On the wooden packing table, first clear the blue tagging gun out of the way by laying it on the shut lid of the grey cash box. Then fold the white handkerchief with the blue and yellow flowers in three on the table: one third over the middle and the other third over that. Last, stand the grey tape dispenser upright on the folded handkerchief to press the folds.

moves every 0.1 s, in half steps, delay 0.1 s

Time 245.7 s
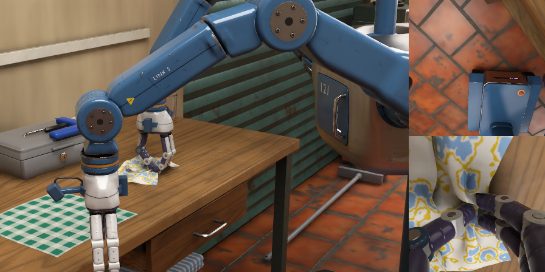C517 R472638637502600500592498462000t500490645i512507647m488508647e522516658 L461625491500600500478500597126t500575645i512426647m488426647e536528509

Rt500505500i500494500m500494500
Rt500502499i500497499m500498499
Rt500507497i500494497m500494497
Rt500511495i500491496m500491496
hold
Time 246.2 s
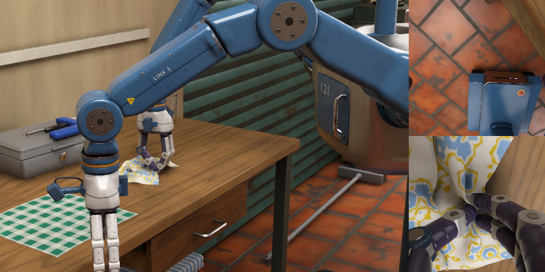C517 R472638637502600500592498462000t500492646i512505647m488505647e522516658 L461625491500600500478500597126t500575645i512426647m488426647e536528509

hold
hold
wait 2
R501494508498502495500
R498484510496502491500
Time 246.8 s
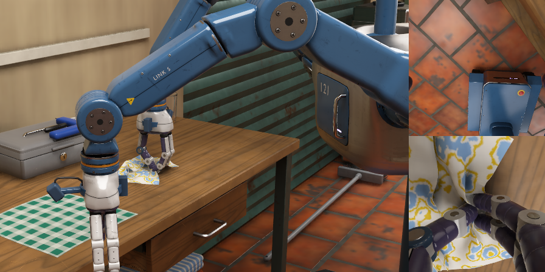C517 R471638637503600499592496462000t500492646i512504647m488503647e522516658 L461625491500600500478500597126t500575645i512426647m488426647e536528509

R491478510494500487500
R487476510493500484500
R483478512493500479500
R480484513492500477500
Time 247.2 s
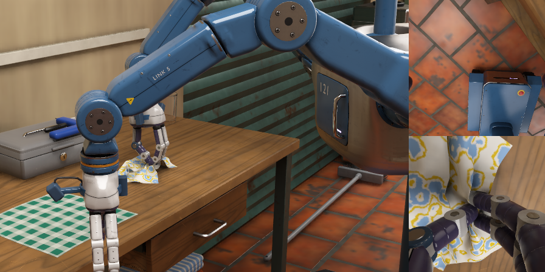C517 R468633639515599494591484462000t500493646i512504648m488503647e520519658 L461625491500600500478500597126t500575645i512426647m488426647e536528509

R478488514490500478500
R480490513491500480500
R491492509
hold
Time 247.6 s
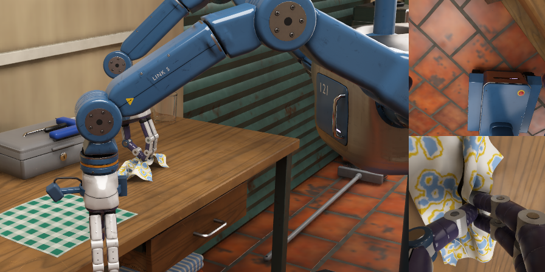C517 R464632640528595488588469464000t500492646i512504648m488503647e515524656 L461625491500600500478500597126t500575645i512426647m488426647e536528508

hold
hold
R493500510502504499500
R482502514503506501500
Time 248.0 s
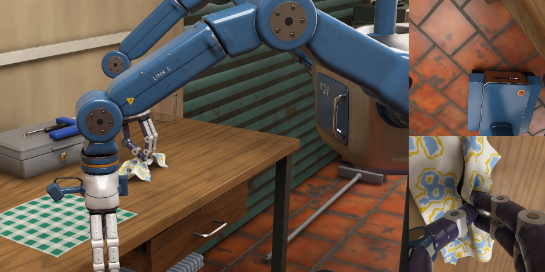C517 R464631640528595488588469464000t500492646i512504648m488503647e515524656 L461625491500600500478500597126t500575645i512426647m488426647e536528509

R480506513503506503500
R481510513503506503500
R485510511503504503500
R489510509503504503500
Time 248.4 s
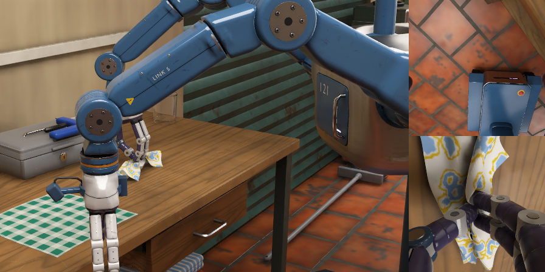C517 R458633643527596489587471460000t500492646i512504648m488503647e512528655 L461625491500600500478500597126t500575645i512426647m488426647e536528509

R494506507
R501502506
hold
hold
hold
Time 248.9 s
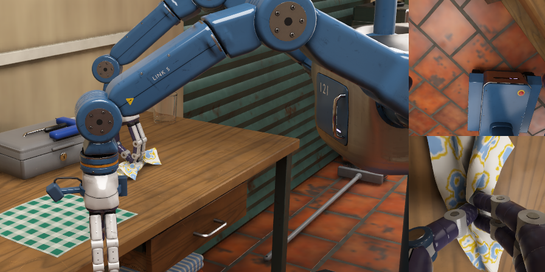C517 R456635643526596490587472458000t500492646i512504648m488503647e511530654 L461625491500600500478500597126t500575645i512426647m488426647e536528509

hold
R505496502502500504500t500509496i500492496m500494497
R503494503502500505500t500503498i500498498m500500498
R504494505502500505500t500495499i500507499m500509499
R504494505503500507500t500490500i500512500m500513500
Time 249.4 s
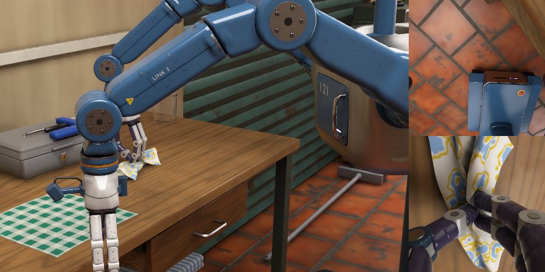C517 R456634643523597491588475458000t500492645i512506647m488506646e512528655 L461625491500600500478500597126t500575645i512426647m488426647e536528509

Rt500489501i500512500m500512501
R503494503503502507500t500493500
R506482504506504515500i500503500m500503500
R512470501510504522500
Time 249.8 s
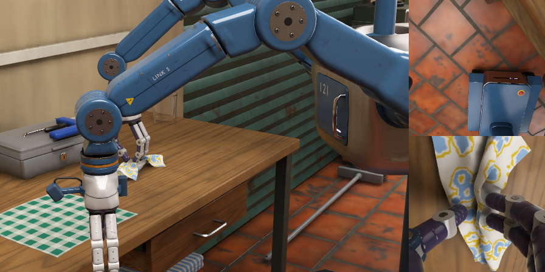C517 R456634644518598493588481458018t500482646i512517647m488517647e513527655 L461625491500600500478500597126t500575645i512426647m488426647e536528509

R517464499512506527500
R522468499516506530500
R529480496518506531500
R535492495517504529500
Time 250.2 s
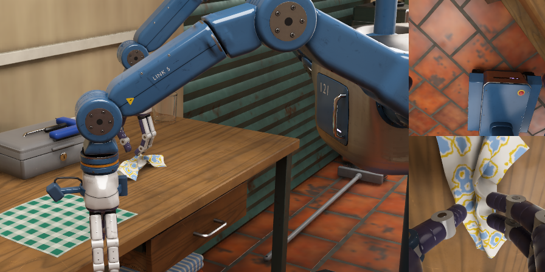C517 R458628643497600502588504454019t500481645i512517647m488517647e522516658 L461625491500600500478500597126t500575645i512426647m488426647e536528509

R539498494517504529500
R541502493517504529500
R540502491515504528500
R534502494513504525500
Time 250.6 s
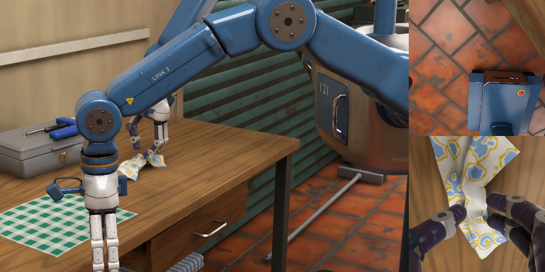C517 R465627641475596515584529454019t500481645i512517647m488517647e529509656 L461625491500600500478500597126t500575645i512426647m488426647e536528508

R529502496511504519500
R523502497506502515500
R515502500504502509500
hold
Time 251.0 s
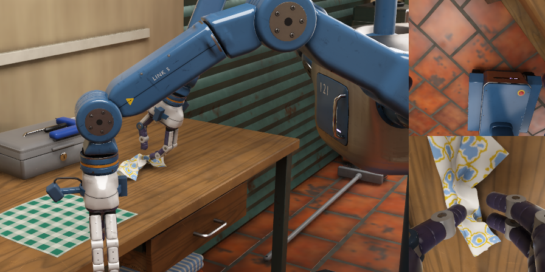C517 R469628639463590522578543455019t500481645i512517647m488517647e531505649 L461625491500600500478500597126t500575645i512426647m488426647e536528509

hold
hold
hold
R495504504503494507500t500494500i500506500m500506500
